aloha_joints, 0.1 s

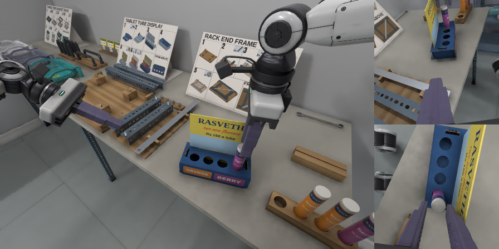R joints 126 15 -122 91 126 -72 153, 459 -64 150, 0 0 -100, 100 -5 0, 35. L joints 69 78 -71 89 -41 71 -85, 471 301 138, 17 -80 -57, -99 -14 -10, 0. Torso joints 276. Base. Camera 152 19 472, 73 16 -67, 22 -98 0
[1.198, 1.366, -1.232, 1.555, -0.712, 1.238, -1.489, 0.00, 2.202, 0.262, -2.131, 1.594, 2.203, -1.257, 2.668, 0.27, 0.276, 0.000, 0.000, 0.000]

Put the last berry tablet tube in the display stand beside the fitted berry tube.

[1.197, 1.365, -1.233, 1.556, -0.713, 1.236, -1.490, 0.00, 2.283, 0.357, -2.141, 1.683, 2.224, -1.287, 2.693, 0.27, 0.277, 0.000, 0.000, 0.000]
